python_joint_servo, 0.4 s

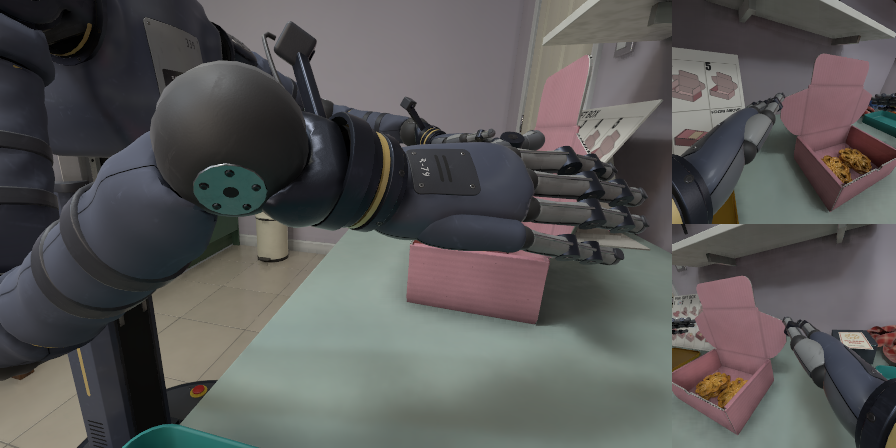R joints 10 15 13 113 61 -67 11, 550 -201 928, 25 74 -62, 94 -4 33, 30, tips 57 103 74, 27 143 97, 4 153 102, -18 144 98, -39 120 89. L joints 52 62 -64 95 133 -21 -17, 592 192 931, 9 -78 -62, -92 17 -34, 28, tips 56 -104 75, 27 -141 100, 5 -153 102, -18 -144 98, -39 -120 88. Torso joints 646. Base. Camera 496 -507 1011, -22 94 -27, 97 24 1
right.servo_j([0.182, 0.269, 0.223, 1.972, 1.058, -1.169, 0.189])
right.gripper.move(0.030)
right.move_thumb(0.057, 0.103, 0.074)
right.move_index(0.027, 0.143, 0.097)
right.move_middle(0.004, 0.153, 0.102)
right.move_ring(-0.018, 0.144, 0.098)
right.move_little(-0.039, 0.120, 0.089)
left.servo_j([0.907, 1.086, -1.121, 1.663, 2.318, -0.365, -0.295])
left.gripper.move(0.028)
left.move_thumb(0.056, -0.104, 0.075)
left.move_index(0.027, -0.141, 0.100)
left.move_middle(0.005, -0.153, 0.102)
left.move_ring(-0.018, -0.144, 0.098)
left.move_little(-0.039, -0.120, 0.088)
torso.move(0.646)
base.move(0.000, 0.000, 0.000)

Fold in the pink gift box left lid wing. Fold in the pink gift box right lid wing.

right.servo_j([0.236, 0.256, 0.183, 1.918, 1.026, -1.153, 0.192])
right.gripper.move(0.029)
right.move_thumb(0.056, 0.105, 0.075)
right.move_middle(0.004, 0.154, 0.102)
right.move_ring(-0.018, 0.145, 0.098)
right.move_little(-0.040, 0.122, 0.086)
left.servo_j([0.950, 1.021, -1.145, 1.599, 2.282, -0.373, -0.265])
left.gripper.move(0.029)
left.move_index(0.027, -0.144, 0.096)
left.move_ring(-0.017, -0.145, 0.098)
left.move_little(-0.040, -0.123, 0.085)
